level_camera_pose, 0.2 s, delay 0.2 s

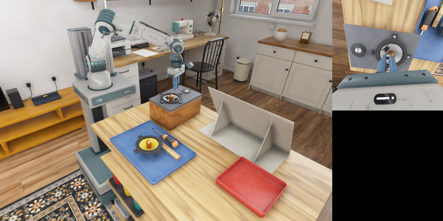R 54 501 1055, 0 100 0, -55 0 -84, 8. Base. Camera 718, 0 53 85, 100 0 0
R514625514500600500445500416008 B500500500

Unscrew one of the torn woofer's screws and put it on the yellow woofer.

R502626493500600500412500453007
